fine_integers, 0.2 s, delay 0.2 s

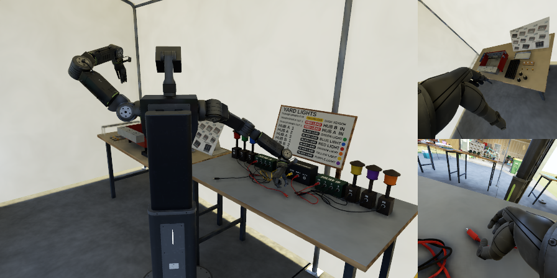R 79 -615 858, -42 -21 -88, -47 89 1, 15, tips 14 20 90, 14 58 91, 5 37 62, -8 34 55, -18 32 50. L 480 304 1427, 0 0 -100, -100 0 0, 81, tips 13 10 103, 18 -89 104, 3 -90 105, -11 -90 102, -24 -88 86. Base. Camera -1325 -78 1570, 96 -8 -28, -8 -100 0
7874,-61455,85827,6408,-25869,1497,1495,1409,2001,9046,1418,5845,9147,505,3668,6232,-826,3381,5546,-1760,3245,4993,47967,30389,142725,22212,-22202,-8,8060,1266,1036,10330,1775,-8905,10425,335,-8955,10525,-1055,-9011,10210,-2365,-8789,8573,0,0,0

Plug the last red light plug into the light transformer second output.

7879,-61463,84909,6428,-25878,1487,1511,1430,2058,9050,1419,5847,9142,503,3669,6242,-826,3382,5550,-1747,3247,5002,47942,30391,141863,22206,-22195,-1,8060,1266,1036,10330,1775,-8905,10425,335,-8955,10525,-1056,-9011,10210,-2365,-8789,8573,-13,-4,1
